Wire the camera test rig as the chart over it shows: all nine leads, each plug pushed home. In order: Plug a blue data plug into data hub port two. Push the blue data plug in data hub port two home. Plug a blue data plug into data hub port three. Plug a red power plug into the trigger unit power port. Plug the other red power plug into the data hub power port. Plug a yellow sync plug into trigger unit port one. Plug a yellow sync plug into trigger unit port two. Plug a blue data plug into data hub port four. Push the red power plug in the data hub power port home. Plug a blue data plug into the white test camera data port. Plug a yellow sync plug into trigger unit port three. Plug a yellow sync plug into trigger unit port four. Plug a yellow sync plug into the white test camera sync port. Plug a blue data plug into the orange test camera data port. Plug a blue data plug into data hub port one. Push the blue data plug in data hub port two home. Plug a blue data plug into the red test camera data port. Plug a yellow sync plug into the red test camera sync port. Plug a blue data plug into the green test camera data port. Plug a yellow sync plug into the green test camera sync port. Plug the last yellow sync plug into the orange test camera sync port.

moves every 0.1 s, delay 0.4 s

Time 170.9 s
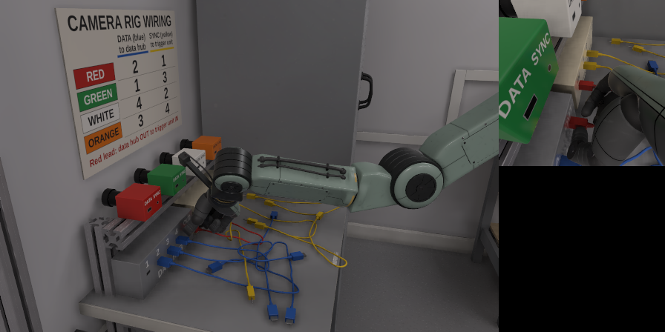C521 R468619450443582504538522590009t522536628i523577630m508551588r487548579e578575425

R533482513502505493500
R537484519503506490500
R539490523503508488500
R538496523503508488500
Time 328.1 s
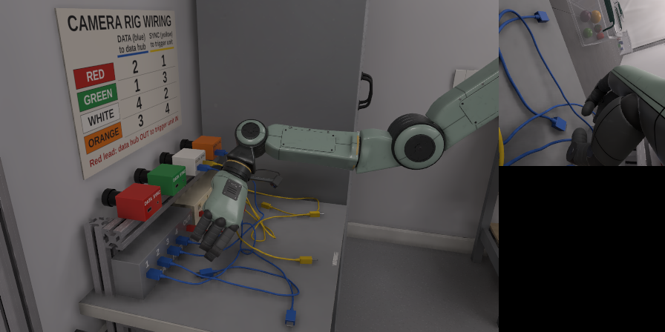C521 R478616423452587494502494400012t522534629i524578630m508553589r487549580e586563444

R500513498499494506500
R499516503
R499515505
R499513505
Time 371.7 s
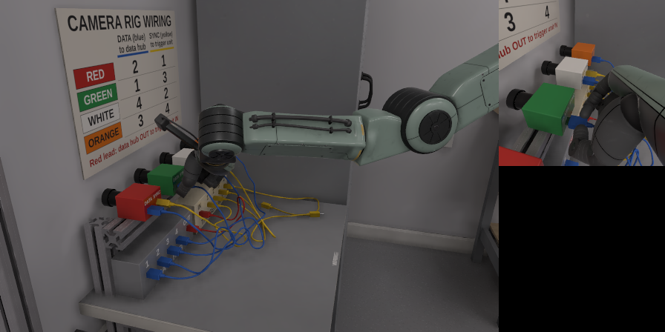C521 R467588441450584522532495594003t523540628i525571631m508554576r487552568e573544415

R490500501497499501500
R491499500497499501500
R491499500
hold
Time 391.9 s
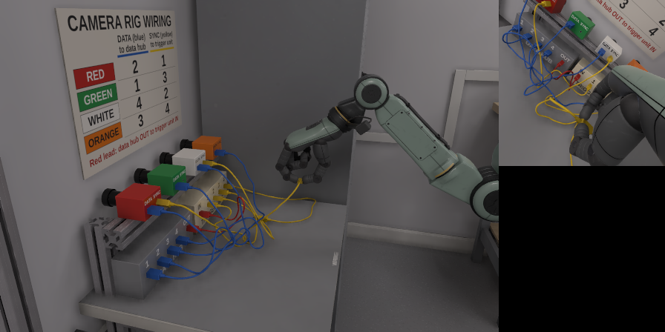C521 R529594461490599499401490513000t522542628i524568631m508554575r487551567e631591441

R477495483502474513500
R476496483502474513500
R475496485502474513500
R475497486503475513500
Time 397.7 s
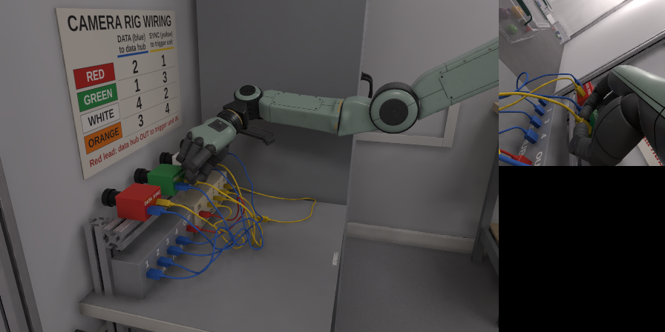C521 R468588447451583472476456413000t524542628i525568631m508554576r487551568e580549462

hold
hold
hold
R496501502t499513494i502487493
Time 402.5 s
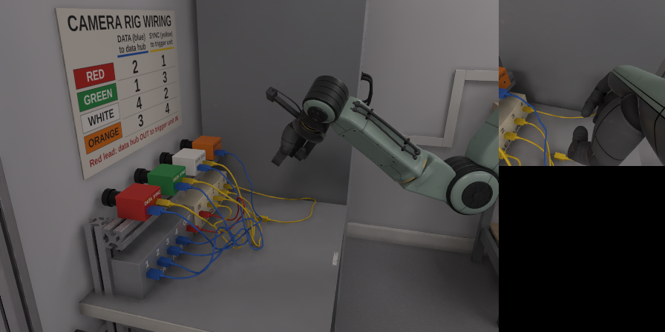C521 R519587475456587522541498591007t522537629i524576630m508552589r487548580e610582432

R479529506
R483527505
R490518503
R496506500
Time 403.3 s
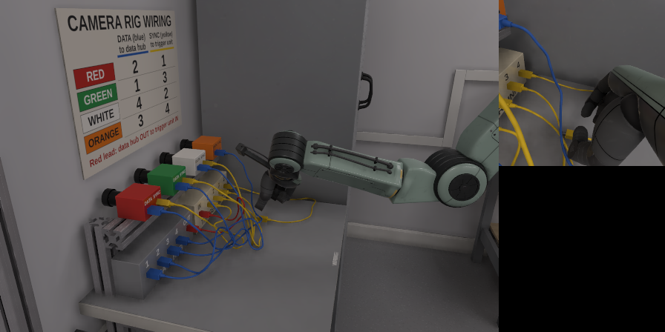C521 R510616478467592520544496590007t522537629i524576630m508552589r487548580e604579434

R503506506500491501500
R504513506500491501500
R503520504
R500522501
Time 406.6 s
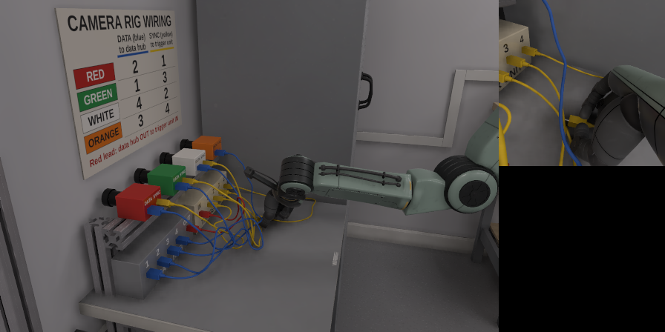C521 R511630479463592516534497594000t522542628i525568631m508552579r487549571e611583435

R510468509495501501500
R509464514493501502500
R506462517491501502500
R502462520490501502500
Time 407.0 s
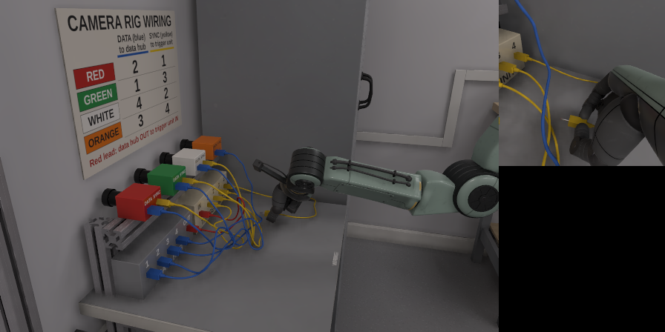C521 R516624478463591516534498594000t522542628i525568631m508553576r487550568e616585435

R496464521491501503500
R491467521491501503500
R485472519491501502500
R478479517493501501500
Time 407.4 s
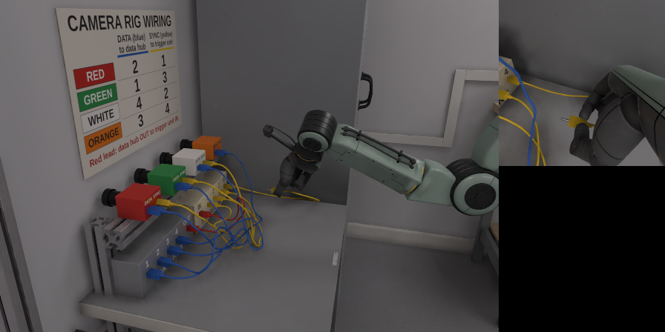C521 R519608483460591506535509593000t522542628i525568631m508554575r487552567e615585438

R473484515494500501500
R471487514494500502500
R479491509
R491496504499501501500
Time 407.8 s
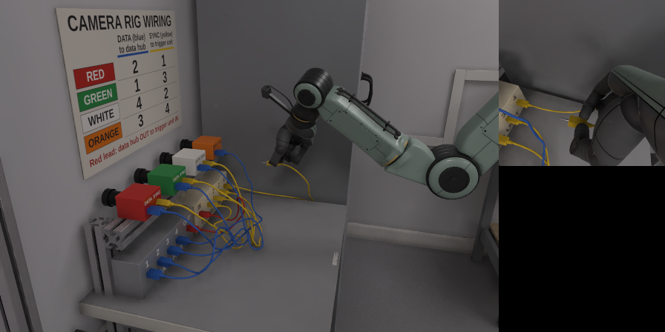C521 R515594492456590494536524590000t522542628i525568631m508554575r487552567e606579447

hold
hold
R499500501
R488500504
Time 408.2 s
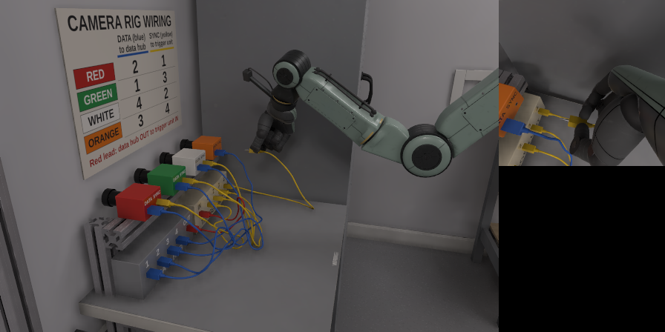C521 R504588497455588487536531588000t522542628i525568631m508554575r487552567e595570453

R477501508
R474501509500501500500
R477501508
R481501506500501500500
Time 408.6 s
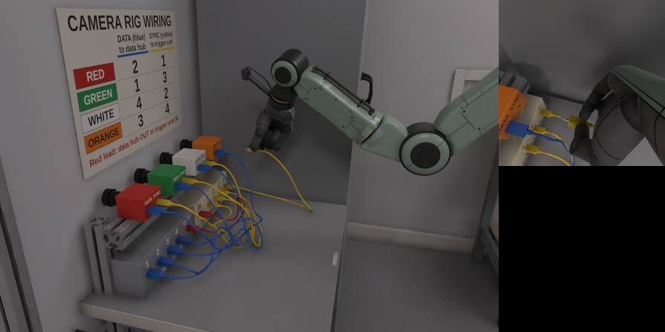C521 R503588497454588487536532588000t522542628i525568631m508554575r487552567e595569453

R485501505
R492501502t502509496i501490494
hold
hold
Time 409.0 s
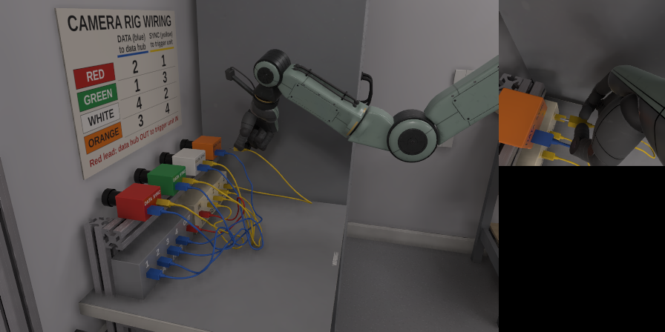C521 R493588501454588487537532587000t522542628i525568631m508554575r487552567e588562455

hold
hold
hold
hold
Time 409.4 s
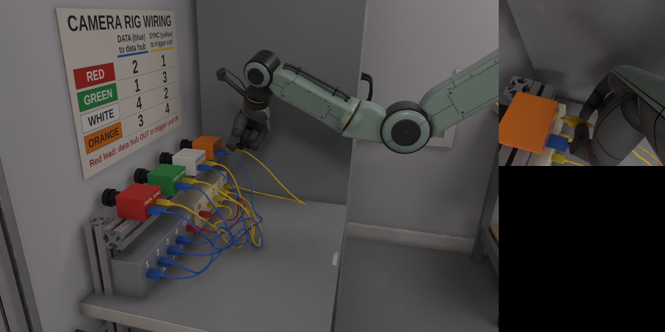C521 R489589502454588487538532587000t522542628i524568631m508554575r487552567e585558456

hold
hold
hold
hold
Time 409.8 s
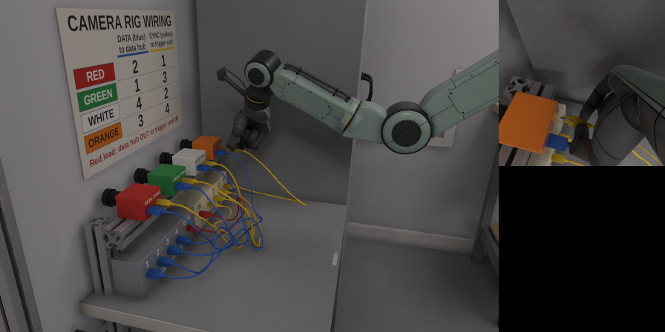C521 R489589502454588488537532587000t522542628i524568631m508554575r487552567e585558456

hold
hold
R498499501500498500500
R497499501500497501500
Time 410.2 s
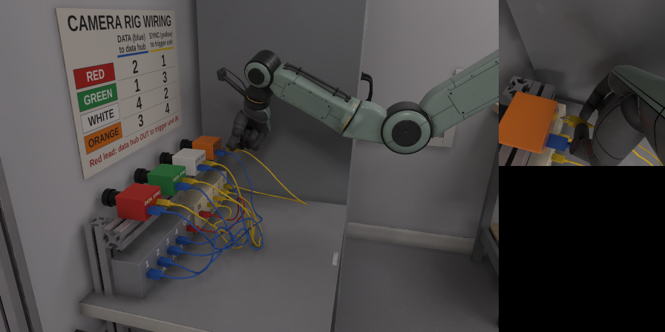C521 R489589502454588488537532587000t522542628i524568631m508554575r487552567e585559456

R496499501
R495500501
R493500501
R494500501
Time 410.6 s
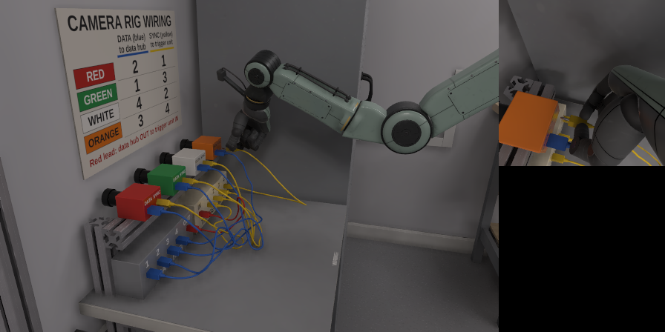C521 R489589502454588487536532588000t522542628i524568631m508554575r487552567e585558456

R496498501
hold
hold
hold
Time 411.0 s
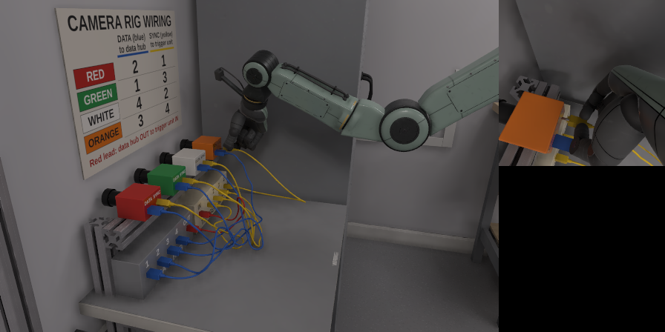C521 R487589503454588486535532588000t522542628i524568631m508554575r487552567e584557457

hold
hold
hold
hold
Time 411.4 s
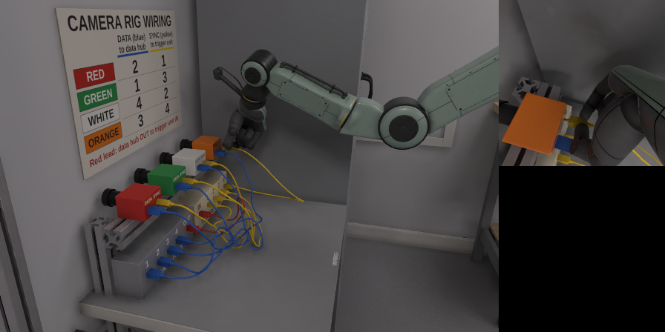C521 R486588503454588486535532588000t522542628i524568631m508554575r487552567e583556457

hold
hold
hold
hold
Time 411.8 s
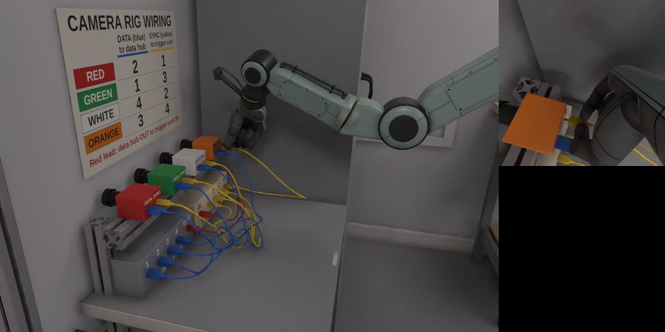C521 R486588503454588486535532588000t522542628i524568630m508554575r487552567e583556457

R498501501501499504500
R497501501502499507500t503515493i503484490m500500501r500499501
R494500501502500505500t504522488i505478484
R492499500t504523488i505477484
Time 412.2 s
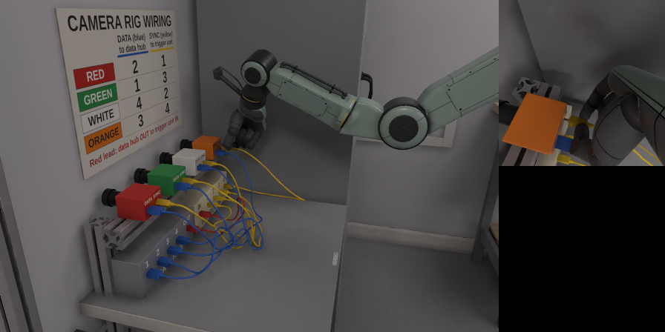C521 R486588503454588486535532588000t522542628i524568631m508554575r487552567e583556457

R491497500t505523487i504476483r500500499
R489498500
R487498500m500500499
R487497501t505524486i505476484
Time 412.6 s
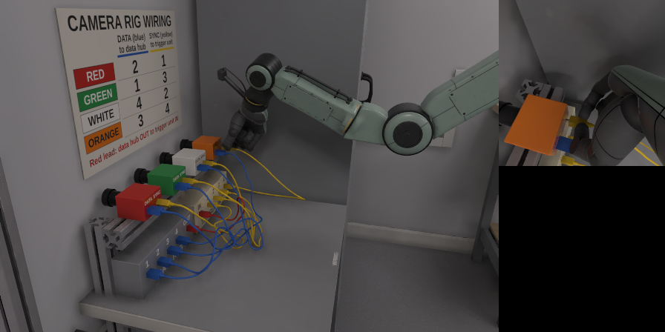C521 R485589504448585488533533589000t522543628i526568631m508554576r487551568e586559456

hold
R491497500
hold
hold
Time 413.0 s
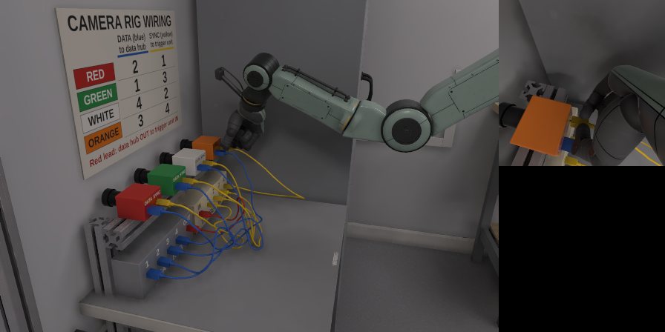C521 R483589504448585488533532589000t520543628i524569631m508554576r487551567e584557456

hold
hold
hold
hold
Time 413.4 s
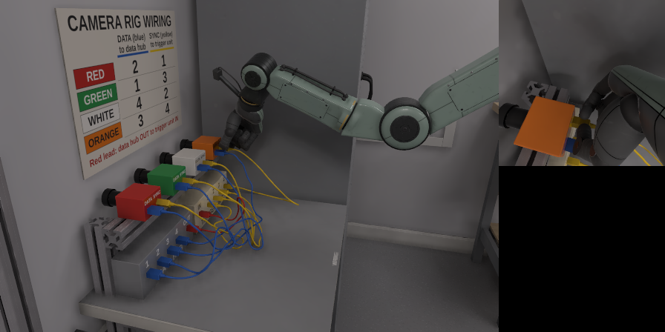C521 R483589504448585488534532588000t519544628i525569631m508554575r487551567e584557457

hold
hold
hold
hold
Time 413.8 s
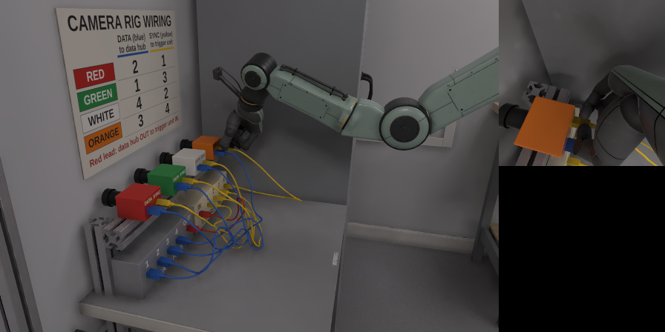C521 R482588504448585489534532588000t518544628i525569631m508554575r487551567e584557457

hold
hold
R497499499t504512494i502487493
R502500499t501500500i500499500
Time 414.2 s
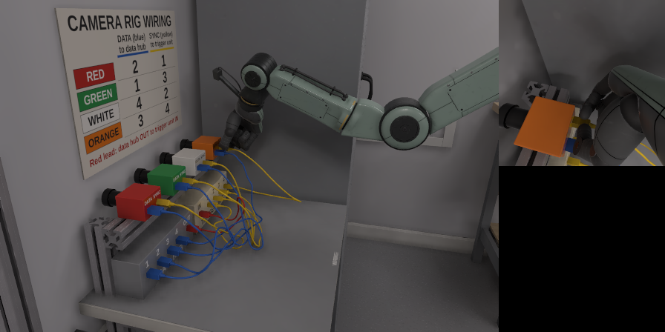C521 R482588504448585489534532588000t518544628i525569631m508554575r487551567e584557457

R503500500t500499500i500501500
R503500500
R503500500t499499500i500501500
R503499500i500501499
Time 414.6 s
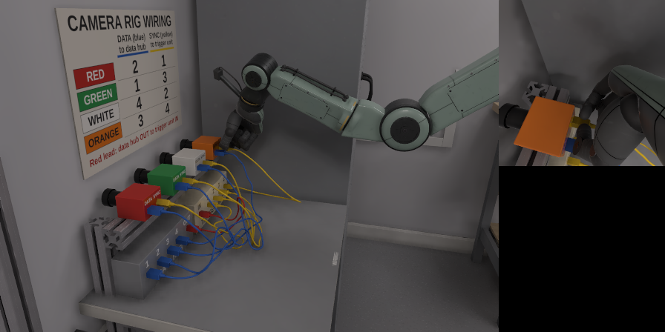C521 R483588504448584489533533589000t519543628i524569632m508554575r487551567e584557456

R503495501t500495499i500505499m500500501r500500501
R505491502t502494500i499506499m500499506r500498506
R512488501t503495500i499504499m500499507
R520487497500500501500t503499501i499501500m500500507r500499506
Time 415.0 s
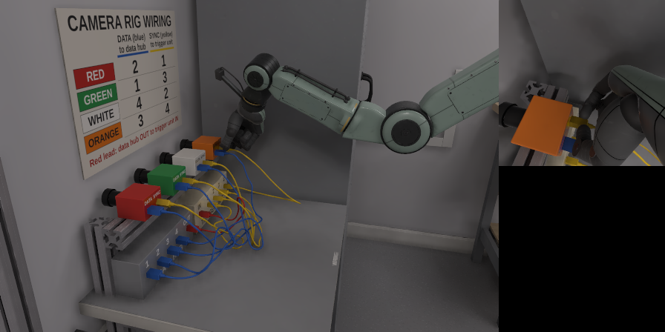C521 R484588504448585488532532589002t518542628i524571632m508554575r487551567e585558456

R527490489501500502500m500500507r500499507
R531494481501500504500m500500506r500499506
R534498474501500506500t501501500m500500503
R535501470502499507500m500500502r500500502
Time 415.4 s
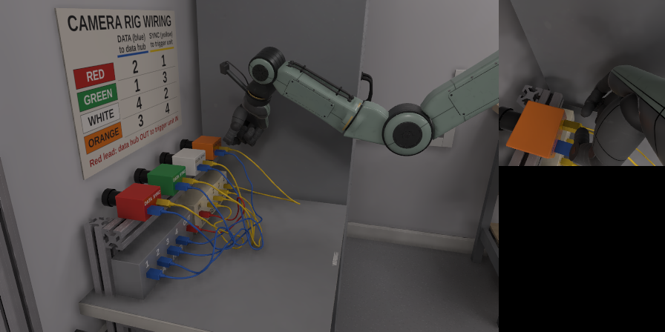C521 R488584504448584488532532589009t520536628i524576631m508553581r487549573e586560457

R536503467502499507500m500500502
R536503467502500507500
R524502478501500505500
R509501491
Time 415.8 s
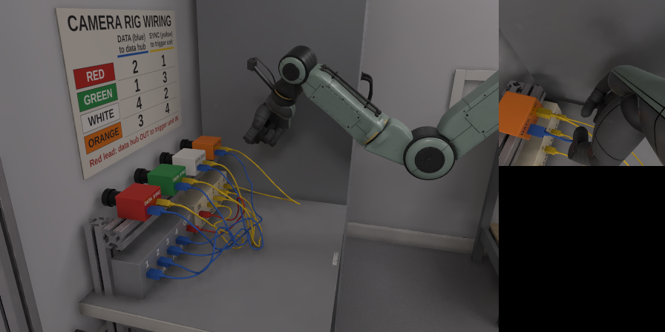C521 R502582495441580490530533590008t522537629i523576631m508553587r487548579e597572452

hold
hold
hold
hold
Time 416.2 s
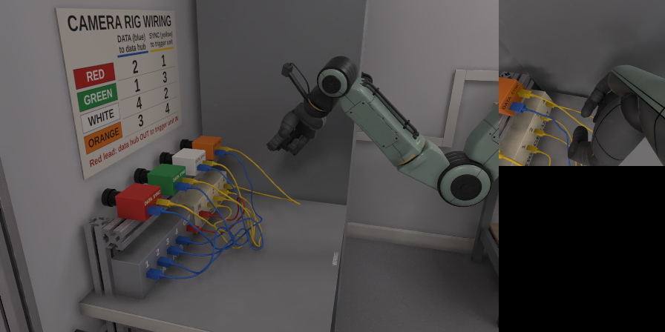C521 R514582484434575492527533591008t522537629i523576631m508553589r487548580e613583443

hold
R500500500
hold
hold
